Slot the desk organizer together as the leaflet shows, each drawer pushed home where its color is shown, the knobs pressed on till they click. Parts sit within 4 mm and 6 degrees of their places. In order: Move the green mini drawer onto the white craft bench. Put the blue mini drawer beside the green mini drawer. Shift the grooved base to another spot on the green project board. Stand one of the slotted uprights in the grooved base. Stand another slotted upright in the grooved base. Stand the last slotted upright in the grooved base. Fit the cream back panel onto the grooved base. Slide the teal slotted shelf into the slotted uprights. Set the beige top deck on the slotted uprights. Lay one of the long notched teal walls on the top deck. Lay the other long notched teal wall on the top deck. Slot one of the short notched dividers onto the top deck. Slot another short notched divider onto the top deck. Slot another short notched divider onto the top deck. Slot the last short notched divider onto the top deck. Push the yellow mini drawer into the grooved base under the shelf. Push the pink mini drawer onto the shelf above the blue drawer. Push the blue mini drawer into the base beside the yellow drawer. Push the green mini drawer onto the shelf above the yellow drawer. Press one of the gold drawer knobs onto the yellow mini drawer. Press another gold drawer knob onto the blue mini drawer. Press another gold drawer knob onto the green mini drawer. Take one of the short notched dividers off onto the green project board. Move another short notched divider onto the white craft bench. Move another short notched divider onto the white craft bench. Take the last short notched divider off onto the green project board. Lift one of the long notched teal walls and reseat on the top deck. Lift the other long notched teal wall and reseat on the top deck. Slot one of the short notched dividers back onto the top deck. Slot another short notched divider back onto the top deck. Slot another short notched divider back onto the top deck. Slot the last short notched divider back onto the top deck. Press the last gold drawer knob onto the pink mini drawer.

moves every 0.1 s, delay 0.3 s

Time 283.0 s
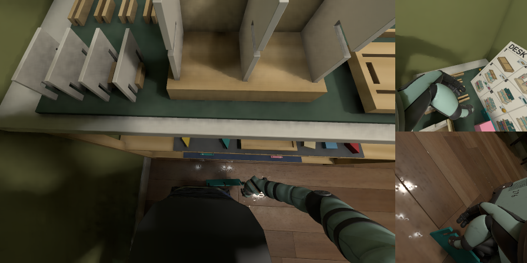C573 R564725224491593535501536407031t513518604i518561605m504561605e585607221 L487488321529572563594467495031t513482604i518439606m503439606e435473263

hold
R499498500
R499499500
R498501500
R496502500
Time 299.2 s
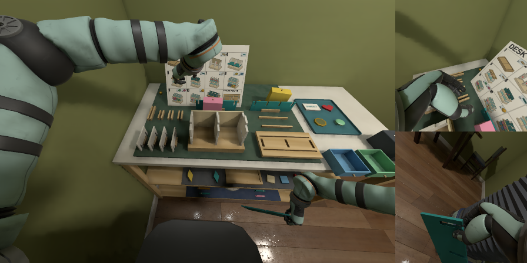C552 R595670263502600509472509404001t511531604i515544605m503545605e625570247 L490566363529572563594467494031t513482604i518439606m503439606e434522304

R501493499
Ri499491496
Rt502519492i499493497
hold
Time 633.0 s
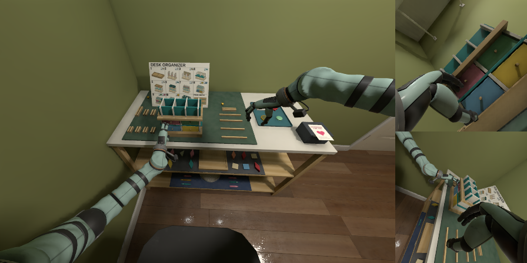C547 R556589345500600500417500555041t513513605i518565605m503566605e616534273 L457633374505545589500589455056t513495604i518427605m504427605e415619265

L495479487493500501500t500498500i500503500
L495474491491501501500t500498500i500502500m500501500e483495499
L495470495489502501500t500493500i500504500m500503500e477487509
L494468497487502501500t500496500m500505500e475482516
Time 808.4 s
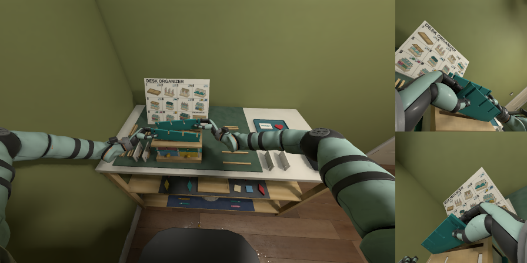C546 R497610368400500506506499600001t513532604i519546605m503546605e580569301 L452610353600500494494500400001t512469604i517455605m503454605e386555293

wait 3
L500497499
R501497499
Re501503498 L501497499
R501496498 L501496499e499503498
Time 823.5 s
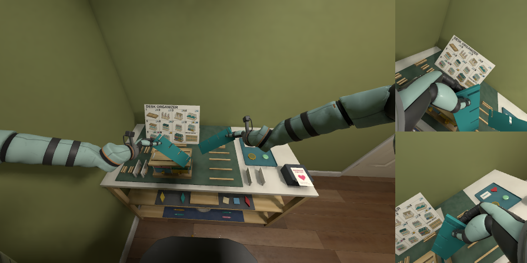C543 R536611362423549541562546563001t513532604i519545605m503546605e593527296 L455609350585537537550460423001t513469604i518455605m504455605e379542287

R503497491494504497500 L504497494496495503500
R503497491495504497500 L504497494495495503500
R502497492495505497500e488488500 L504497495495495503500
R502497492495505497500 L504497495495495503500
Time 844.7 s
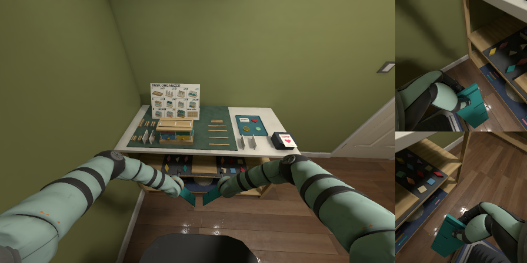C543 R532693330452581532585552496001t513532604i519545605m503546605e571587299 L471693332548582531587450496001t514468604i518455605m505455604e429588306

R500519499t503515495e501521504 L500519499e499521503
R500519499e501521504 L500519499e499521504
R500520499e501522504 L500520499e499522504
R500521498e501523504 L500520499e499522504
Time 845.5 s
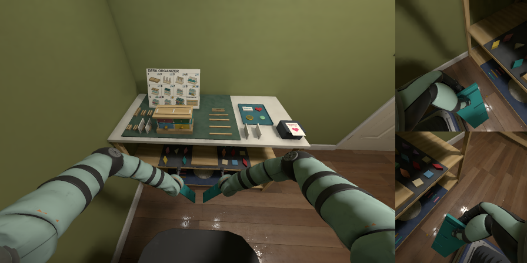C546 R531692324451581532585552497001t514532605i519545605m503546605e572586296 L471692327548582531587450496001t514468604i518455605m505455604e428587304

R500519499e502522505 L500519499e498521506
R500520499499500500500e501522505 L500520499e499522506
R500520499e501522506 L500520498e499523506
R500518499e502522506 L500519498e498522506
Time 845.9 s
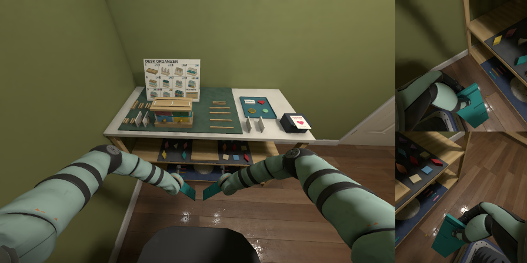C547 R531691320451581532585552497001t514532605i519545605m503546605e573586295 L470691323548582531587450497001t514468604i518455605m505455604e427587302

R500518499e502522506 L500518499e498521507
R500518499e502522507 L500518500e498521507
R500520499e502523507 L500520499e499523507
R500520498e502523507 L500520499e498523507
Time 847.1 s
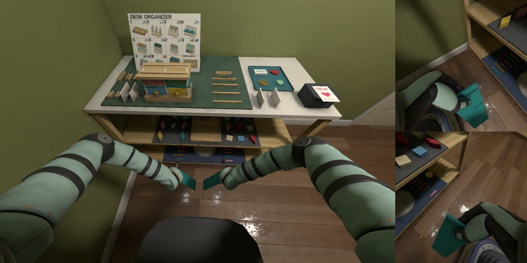C555 R530686304451582531585552496001t514532605i519545605m503546605e575582288 L469686306548582531587450497001t514468604i518455605m505455604e424584295

R500519499e502524509 L500518499e498524509
R500518500e503524510 L500518500e498524510
R500518500t501514495e503525510 L500519500e498525510
R500519499e503525510 L500519499e498526510
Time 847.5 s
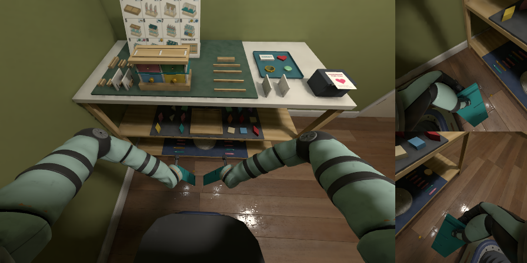C558 R529683297451582531585552497001t514532605i519545605m503546605e576581285 L469683299548582531587450497001t514468604i518455605m505454605e422582292

R500518500e502525510 L500518500e498525510
R500517500e502525510 L500518500e498525510
R499516500e503524511 L501516500e498524511
R500514499e503523512 L500513499e497523512
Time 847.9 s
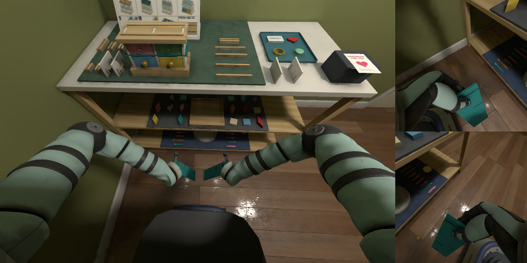C561 R529679290451582531585552497001t513532605i519545605m503546605e578578282 L468679292548582531587450497001t514468604i518455605m505454605e421580289

R500510500501500500500e503519511 L500509500501500500500e496520511
R500506500e501513508 L501506500e499514507
R500503500e500507504 L500503500e501507504
R500500500e499502501
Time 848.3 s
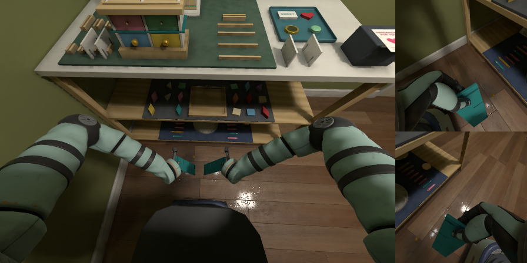C565 R529672282451582531585552497001t513532605i519545605m503546605e579575280 L468672285548582531587450498001t514468604i518455605m505454605e419576286

Re499501500 L500500499
hold
hold
hold
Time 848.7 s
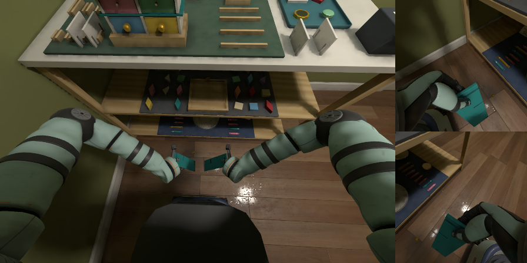C567 R528668280451581531585552498001t513532605i519545605m503546605e579572279 L468668282548582532587450497001t514468604i518455605m505454605e418574285

L500500499
R500506498e497507503 L500506498e502507503
R500516497e496518508 L500516497e503518507
R500523497499500500500e497526512 L500523497499500500500e502527511
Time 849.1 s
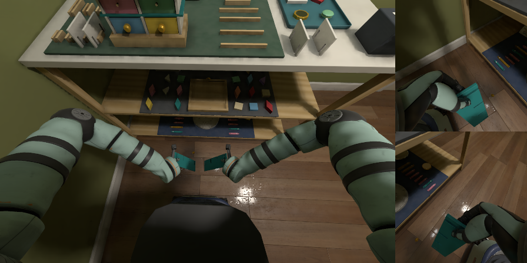C567 R528668280451581531585552498001t513532605i519545605m503546605e579572279 L468668282548582532587450497001t514468604i518455605m505454605e418574285

R500524499e497528514 L500524499e501529513
R500521500e498527514 L500520501e501527513
R500513501501501500500e499523515 L500514500501500500500e500524514
R500504502502501500500e499512513 L500504501e500514512
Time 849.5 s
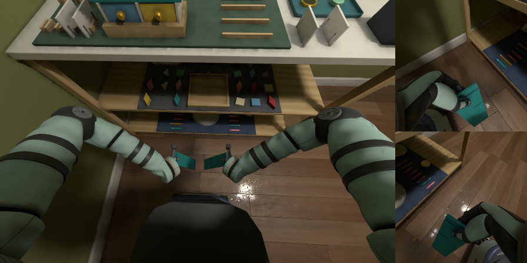C569 R528668275451582531585552497001t513532605i519545605m503546605e578571278 L468668277548582531587450498001t514468604i518455605m505454605e419574284

R500498501e498502507 L500498502501500500500e501503506
hold
hold
L500500498500500500500
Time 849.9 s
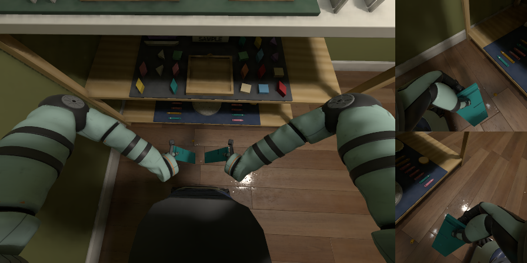C574 R528659267451581531585552497001t513532605i519545605m503546605e577566277 L467659269548582531587450498001t514468604i518455605m505454605e418568281

hold
R500501499 L500501499
R500502499 L499503499
R500505498 L499506498
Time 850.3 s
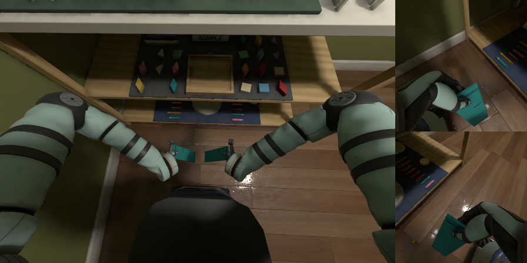C573 R528659268451581532585552498001t513532605i519545605m503546605e577565277 L467659270548582532587450497001t514468604i518455605m505454605e419568282

R500509498 L498510498501500499500
R501514499500500501500 L498514498
R502517499 L498517498
R503519498 L499519498500500499500
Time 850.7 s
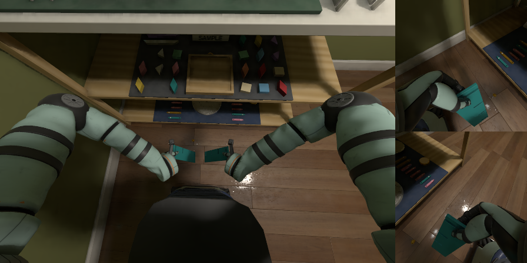C573 R528660268451581532585552498001t513532605i519545605m503546605e576566277 L467660270548582532587450497001t514468604i518455605m505454605e419570281

R503521498501499501500 L499519497501500498500
R502521497 L498519498
R503521497 L498520498501501499500
R503521498 L499521498
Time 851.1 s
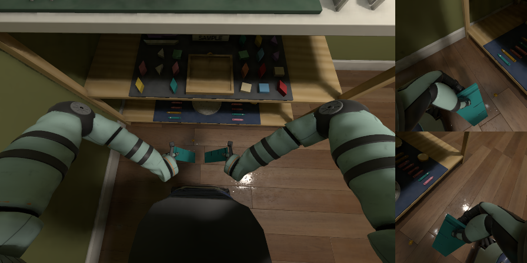C573 R528667268451581532585553498001t513532605i519545605m503546605e576571275 L466667269549581533586449497001t514468604i518455605m505454605e419575278

R502521498500500501500 L498521497500500499500
R503520497 L497520497500500498500
R503519497501500501500 L496520498501500498500
R502519498 L497520498
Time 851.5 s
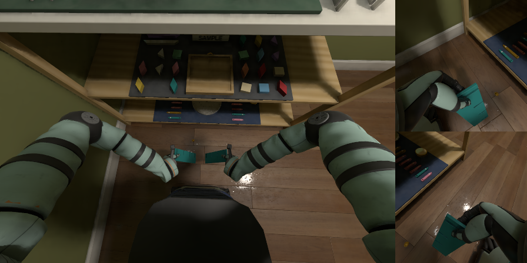C573 R529679267450580532584554499001t513532605i519545605m503546605e574578271 L466678269551579533585448495001t514468604i518455605m505454605e421581275

R502520498 L498520497501500499500
R502520498500500501500 L498519497
R502520497 L499519497501500499500
R501517497 L499517498
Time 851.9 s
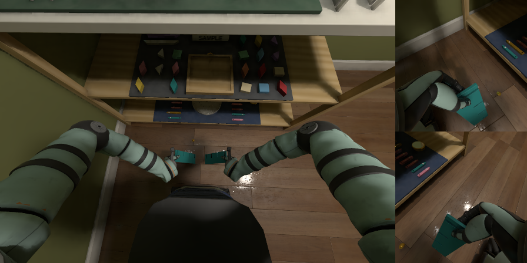C573 R530688266449579533584555499001t513532605i519545605m503546605e573584267 L465688268552578534584446495001t514468604i518455605m505454605e422586271

R501513498 L498514498500500499500
R501509498 L498510499
R501505498e501507492 L499506499
R501502498 L499502499
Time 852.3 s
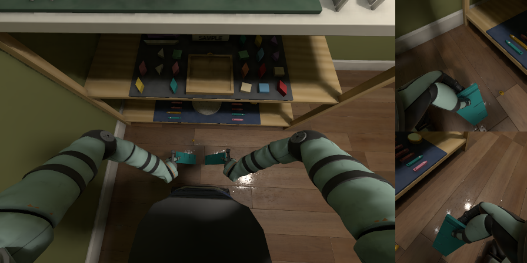C573 R531697265448579533583555499001t513532605i519545605m503546605e570590263 L464697267553577535583445494001t513468604i518455605m505454605e424592266

R501500500501500501500
hold
Lt502485494i499508497m499505498
hold
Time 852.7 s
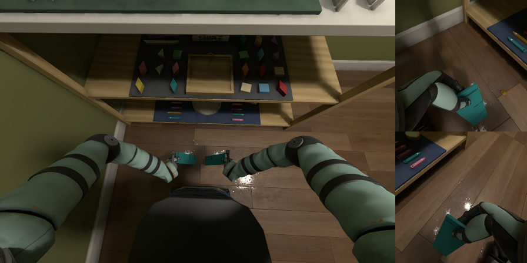C573 R531701265448579533583555499001t513532605i519545605m503546605e570593260 L464701267554577535583444494001t513468605i518455605m505454605e425594264

B504502500
B515506500
B528512500
B540518500
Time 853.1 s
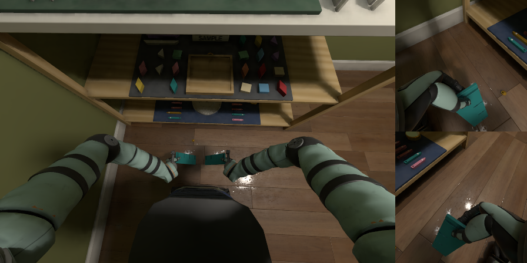C573 R531701265447578533583556499001t513532605i519545605m503546605e570593260 L464701267554577535583444494001t514468604i518455605m504454605e425594264

B548521500
B551522500
B550521500
B544519500
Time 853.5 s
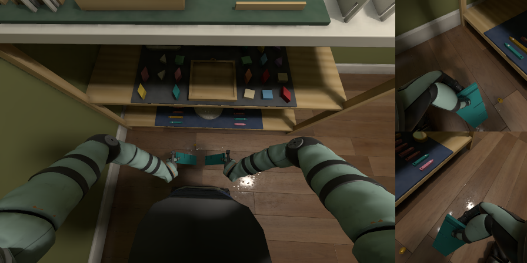C573 R531701266447578533583556499001t513532605i519545605m503546605e570593260 L463701268554577535583445495001t514468604i518454605m503454605e425594265

B533514500
B520508500
L501497499501500500500
hold
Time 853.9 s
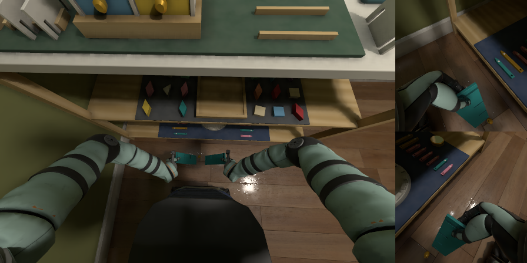C574 R531701264447578533583556499001t513532605i519545605m503546605e571593259 L464701266554577535583444495001t514468604i518454605m503454605e425594263

hold
hold
L500500500
R499499500
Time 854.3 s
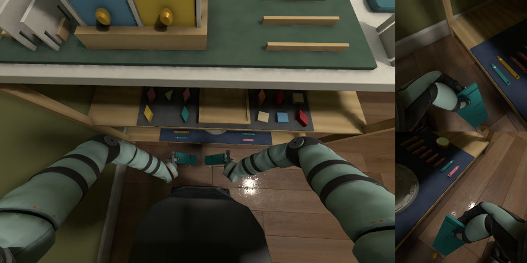C573 R531701265447578533583556499001t513532605i519545605m503546605e570593259 L464701267554576535583444494001t514468604i518454605m503454605e425594264

R499500500 L501500500
R499502500t501515494 L502502500501501501500
R498504500 L502504499
R498505499 L503505499
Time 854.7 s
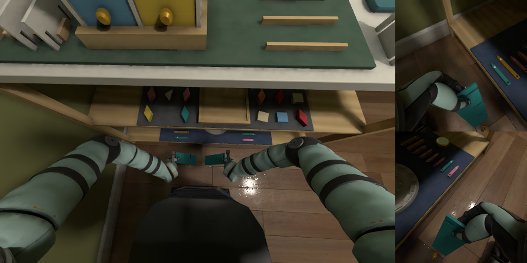C573 R531701265447578533583556499001t513532605i519545605m503546605e570593259 L464701267554577535583444494001t514468604i518454605m503454605e425594264

R498505499 L503505500
R498505500500500499500 L502505500501501501500t501485494
R497505500 L503505499
R497506499 L504505499501501501500
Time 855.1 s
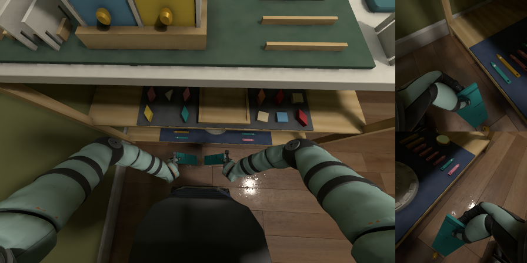C573 R530704265447578533583556499001t513532604i519545605m503546605e568594258 L465704267554577535583445493001t514468604i518454605m503454605e428596262

R498505499 L504505499
R498504500 L504505499500501501500
R498504500500501499500 L502504500
R499503499 L502503500
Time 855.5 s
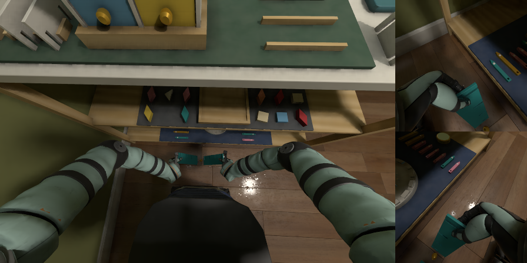C573 R529707265448579533583555499001t513532604i519545605m503546605e566597256 L466707267553577535584446491001t513468604i518454605m503454605e430598260

R499501499 L501501499501501500500
R500500500 L500500499e499503495
Le499503496
hold
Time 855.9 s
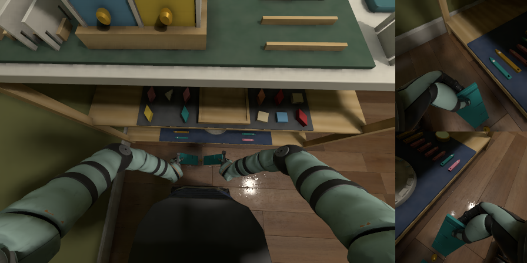C573 R529709265449579533584555498001t513532604i519545605m503546605e563598255 L468709267553578535584447491001t513468604i518454605m503454605e433600258

hold
hold
hold
R500498500 L499498501
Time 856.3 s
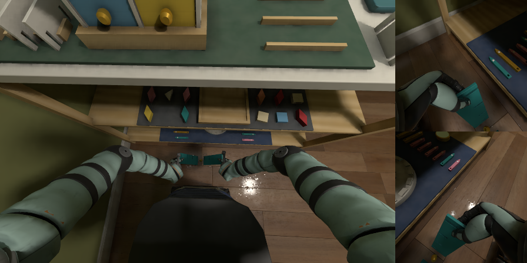C573 R529710265449579533584554499001t513532604i519545605m503546605e563599254 L468710267553577535584447490001t513468604i518454605m503454605e433601257

Lt500486494i499509496m501506497
hold
hold
R500499500
